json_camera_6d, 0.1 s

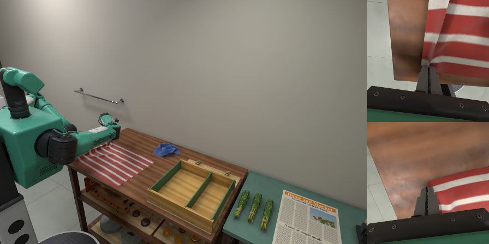R -597 145 1734, 2 86 52, 82 28 -50, 2. L -770 243 1495, -5 91 41, 82 28 -51, 2. Base. Camera 912, 5 -91 -41
{"right": {"position": [-0.597, 0.145, 1.734], "rotation": [0.566, -0.438, 0.699, 0.824, 0.275, -0.495], "gripper": 0.002}, "left": {"position": [-0.770, 0.243, 1.495], "rotation": [0.577, -0.313, 0.754, 0.815, 0.276, -0.509], "gripper": 0.002}, "base": [0.000, 0.000, 0.000]}

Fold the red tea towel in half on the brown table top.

{"right": {"position": [-0.597, 0.144, 1.733], "rotation": [0.566, -0.438, 0.698, 0.824, 0.275, -0.496], "gripper": 0.005}, "left": {"position": [-0.770, 0.244, 1.494], "rotation": [0.576, -0.312, 0.756, 0.816, 0.276, -0.508], "gripper": 0.001}, "base": [0.000, 0.000, 0.000]}
